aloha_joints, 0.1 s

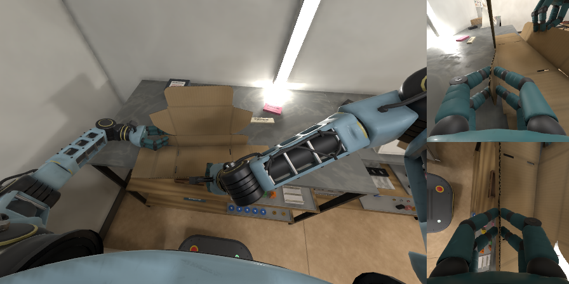R joints 106 16 -117 134 51 -60 120, 335 37 66, 40 31 -86, 88 14 46, 0, tips 19 -5 131, 19 9 131, -19 8 131, -19 -6 130. L joints 27 54 -35 69 137 -81 -20, 483 253 45, 8 -96 -26, -99 -5 -14, 0, tips 19 -1 129, 19 -13 130, -19 -11 130, -19 2 128. Torso joints 605. Base. Head 7 53. Camera 127 11 537, 60 7 -80, 12 -99 0
[0.465, 0.935, -0.607, 1.199, 2.396, -1.406, -0.350, 0.00, 0.019, -0.001, 0.129, 0.019, -0.013, 0.130, -0.019, -0.011, 0.130, -0.019, 0.002, 0.128, 1.859, 0.286, -2.050, 2.341, 0.895, -1.055, 2.087, 0.00, 0.019, -0.005, 0.131, 0.019, 0.009, 0.131, -0.019, 0.008, 0.131, -0.019, -0.006, 0.130, 0.605, 0.000, 0.000, 0.000, 0.122, 0.919]

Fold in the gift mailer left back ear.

[0.443, 0.940, -0.580, 1.226, 2.370, -1.412, -0.499, 0.00, 0.019, -0.015, 0.121, 0.019, 0.022, 0.107, -0.019, 0.012, 0.117, -0.018, -0.026, 0.107, 1.843, 0.255, -2.062, 2.347, 0.831, -1.105, 2.138, 0.01, 0.019, -0.008, 0.131, 0.019, 0.012, 0.131, -0.019, 0.011, 0.131, -0.019, -0.009, 0.130, 0.605, 0.000, 0.000, 0.000, 0.122, 0.919]
